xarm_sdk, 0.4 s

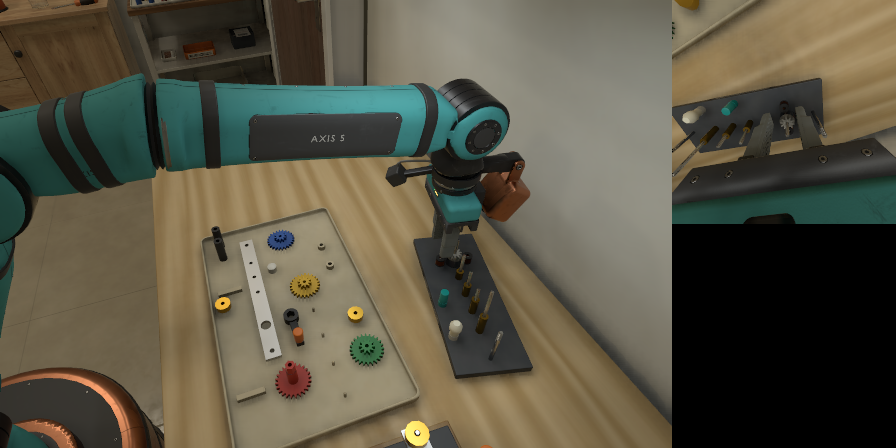R 915 95 871, 0 0 -100, 6 100 0, 33. Camera 673 -363 1381, 10 72 -69, 98 -18 -4
arm.set_servo_cartesian([915.5, 94.9, 870.7, 179.8, 0.0, 176.8])
arm.set_gripper_position(253)

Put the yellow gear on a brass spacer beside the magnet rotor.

arm.set_servo_cartesian([802.3, 97.7, 879.3, 179.8, 0.0, 187.5])
